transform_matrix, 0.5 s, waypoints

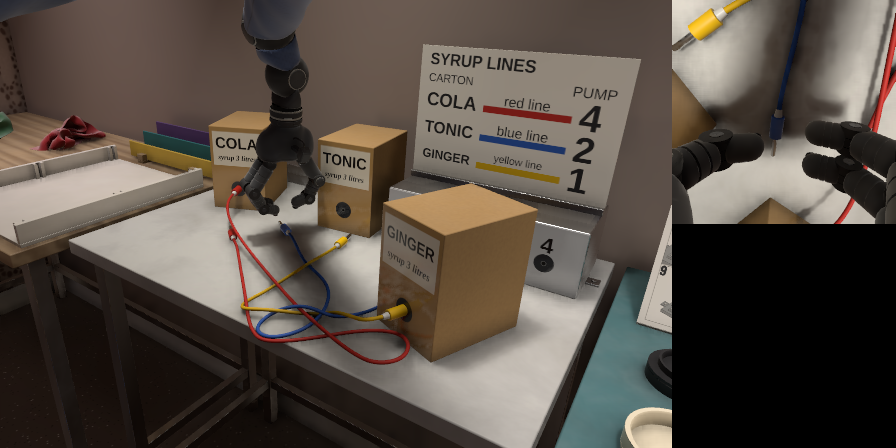R 756 215 911, 1 10 -99, -100 9 0, 32, tips 0 -28 159, 15 26 160, -15 27 160. Base. Camera 312 -643 1295, 51 76 -40, 84 -55 2
matrix: -0.092 -0.996 0.007 0.756 -0.990 0.092 0.105 0.215 -0.105 0.002 -0.994 0.911; gripper: 0.032; thumb: 0.000 -0.028 0.159; index: 0.015 0.026 0.160; middle: -0.015 0.027 0.160
base: 0.000 0.000 0.000

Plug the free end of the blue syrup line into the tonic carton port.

matrix: -0.165 -0.986 0.021 0.762 -0.980 0.166 0.106 0.216 -0.108 -0.003 -0.994 0.873; gripper: 0.024; thumb: 0.000 -0.026 0.158; index: 0.015 0.023 0.160; middle: -0.015 0.024 0.160
